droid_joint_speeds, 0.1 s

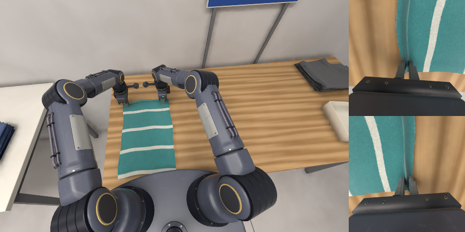R joints -12 83 5 43 -28 61 -60, 636 -21 16, 1 0 -100, 100 -3 1, 11. L joints 9 73 14 54 -40 58 -74, 638 199 16, 1 0 -100, -100 3 -1, 11. Torso joints 579. Base. Head -8 58. Camera 42 -9 778, 52 -7 -85, -14 -99 0

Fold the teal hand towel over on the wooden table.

[0.00, -0.01, 0.00, 0.03, 0.00, 0.00, 0.00, 0.94, 0.01, -0.03, 0.00, 0.07, 0.00, -0.04, 0.02, 0.94, 0.000, 0.000, 0.000, 0.00, 0.00, 0.00]
